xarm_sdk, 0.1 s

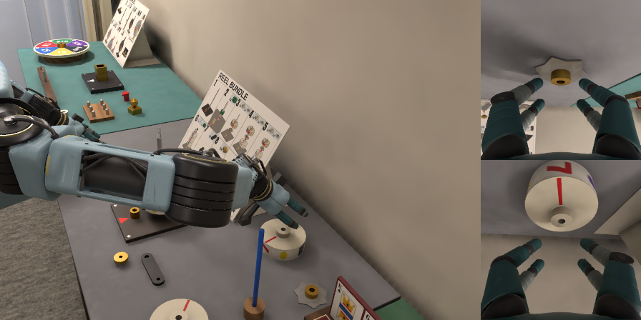R 600 -334 106, 68 -9 -73, 14 99 0, 55, tips 18 -36 131, 19 36 131, -19 35 131, -19 -35 131. L 436 350 35, 68 -9 -73, 14 99 0, 51, tips 18 34 131, 19 -34 131, -19 -34 131, -19 34 131. Base. Camera -70 -842 768, 59 61 -53, 74 -67 5
right.set_servo_cartesian([600.1, -333.7, 105.6, -179.9, 43.1, 172.3])
right.set_gripper_position(420)
right.move_thumb(18.3, -35.6, 131.1)
right.move_index(18.6, 35.8, 130.7)
right.move_middle(-18.6, 35.1, 131.1)
right.move_ring(-18.6, -35.0, 131.0)
left.set_servo_cartesian([435.7, 349.9, 35.0, 179.8, 43.1, 171.9])
left.set_gripper_position(391)
left.move_thumb(18.5, 33.8, 131.4)
left.move_index(18.6, -33.8, 131.4)
left.move_middle(-18.6, -33.8, 131.3)
left.move_ring(-18.6, 33.7, 131.1)
base.move(0.0, 0.0, 0.0)

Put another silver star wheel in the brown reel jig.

right.set_servo_cartesian([599.9, -333.7, 105.6, -180.0, 43.1, 172.3])
right.move_thumb(18.6, -35.8, 131.1)
right.move_index(18.6, 35.6, 130.7)
right.move_middle(-18.6, 34.7, 131.2)
right.move_ring(-18.6, -34.5, 130.9)
left.set_servo_cartesian([435.7, 348.9, 28.7, 179.8, 43.1, 171.9])
left.set_gripper_position(392)
left.move_thumb(18.5, 33.9, 131.4)
left.move_index(18.6, -34.0, 131.4)
left.move_middle(-18.6, -33.5, 131.2)
left.move_ring(-18.6, 33.9, 131.1)
base.move(0.0, -0.1, 0.0)
